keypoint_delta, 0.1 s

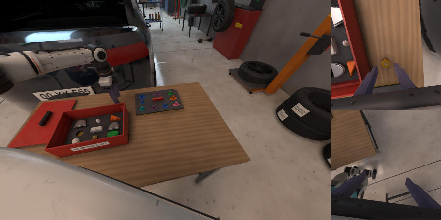R 442 185 65, 0 100 0, 96 0 -29, 128. L -282 457 481, 0 100 1, -19 -1 98, 55. Base. Head 17 49. Camera 519, 0 76 65, 100 0 0

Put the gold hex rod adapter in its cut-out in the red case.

R500500500 L494503502501501498499499498 B500500500 E499500
